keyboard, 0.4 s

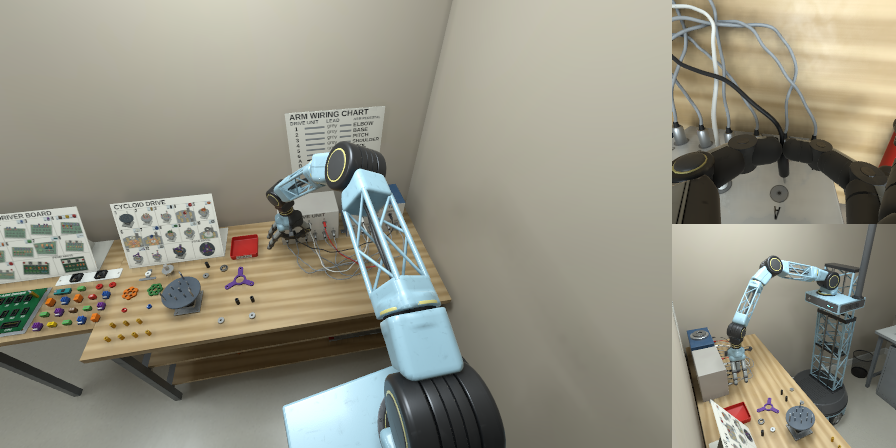R -183 957 857, 9 99 9, -98 10 -17, 0, tips 0 -14 157, 30 116 164, 0 9 160, -30 116 163. Base. Camera 1074, 0 71 70, 100 0 0

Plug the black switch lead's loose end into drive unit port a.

> w1 index 0 -1 1 ring 0 -2 1
